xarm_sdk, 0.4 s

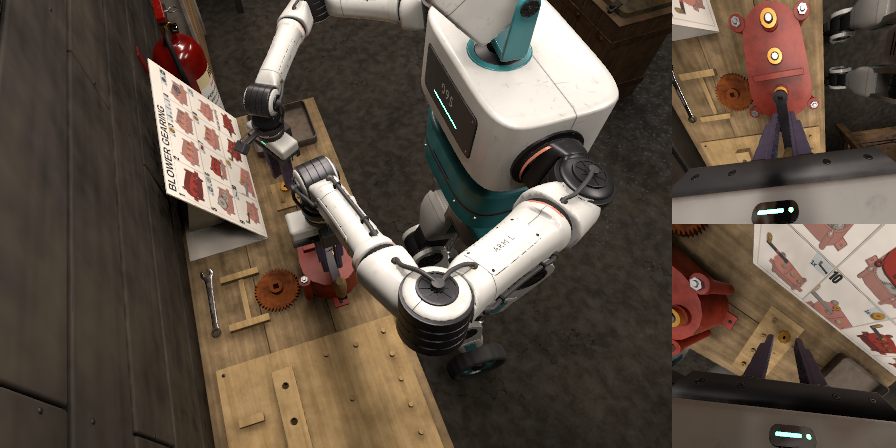R 454 -200 874, 0 0 -100, 49 -87 0, 39. L 406 105 953, 0 7 -100, -100 -1 0, 17. Base. Camera 459 559 1824, -8 -52 -85, -96 27 -7
right.set_servo_cartesian([453.7, -200.4, 874.4, -179.8, 0.1, 29.2])
right.set_gripper_position(257)
left.set_servo_cartesian([406.1, 105.3, 952.9, -179.9, 3.9, -89.2])
left.set_gripper_position(114)
base.move(0.0, 0.0, 0.0)

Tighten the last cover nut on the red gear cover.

right.set_servo_cartesian([453.6, -200.4, 874.5, -179.8, 0.1, 29.1])
left.set_servo_cartesian([405.3, 104.6, 944.0, -179.9, 4.0, -89.2])
left.set_gripper_position(0)
